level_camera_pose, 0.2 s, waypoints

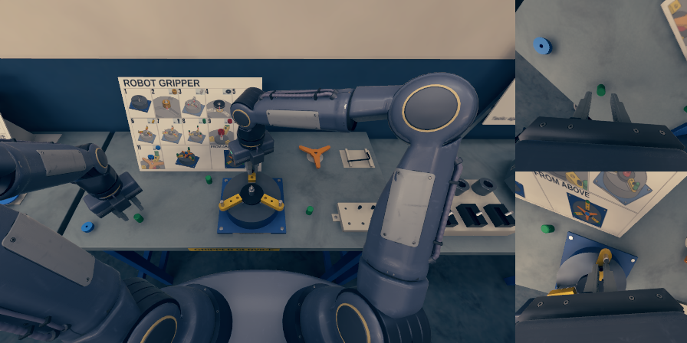R -16 545 397, 0 100 0, 90 0 43, 8. L -353 586 280, 0 100 0, 71 0 71, 35. Base. Head 0 54. Camera 646, 0 81 58, 100 0 0
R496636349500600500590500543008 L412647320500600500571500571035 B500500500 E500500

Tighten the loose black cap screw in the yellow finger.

R496636349500600500600500496000
